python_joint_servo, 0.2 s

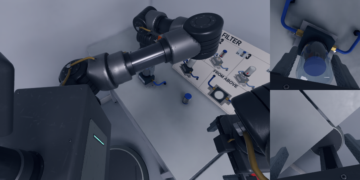R joints 129 -6 -104 90 -71 38 -172, 455 43 1109, 0 0 -100, 0 -100 0, 110. L joints 102 5 93 132 79 7 -4, 299 505 939, 0 -2 -100, 68 -73 1, 65. Torso joints 704. Base. Camera 248 -18 1524, -3 56 -83, 100 -4 -6
right.servo_j([2.246, -0.103, -1.812, 1.571, -1.247, 0.671, -3.010])
right.gripper.move(0.110)
left.servo_j([1.784, 0.083, 1.631, 2.307, 1.380, 0.120, -0.076])
left.gripper.move(0.065)
torso.move(0.704)
base.move(0.000, 0.000, 0.000)

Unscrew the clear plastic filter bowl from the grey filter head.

left.servo_j([1.782, 0.088, 1.631, 2.306, 1.384, 0.124, -0.353])
